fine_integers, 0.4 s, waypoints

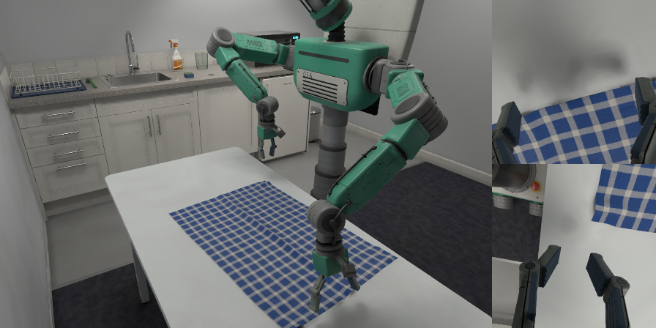R 287 -102 111, -1 0 -100, 100 -1 -1, 34. L 551 608 42, 0 29 -96, 100 -1 0, 115. Base. Camera 1057 1046 715, -45 -78 -43, -86 50 -1
28665,-10208,11111,-22222,-22094,70,3423,55141,60840,4204,-20688,-20570,-3029,11533,0,0,0

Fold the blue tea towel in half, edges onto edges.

28607,-10231,11133,-22226,-22100,57,3423,48162,53662,10633,-21682,-21500,-1116,6761,3,-7,-3
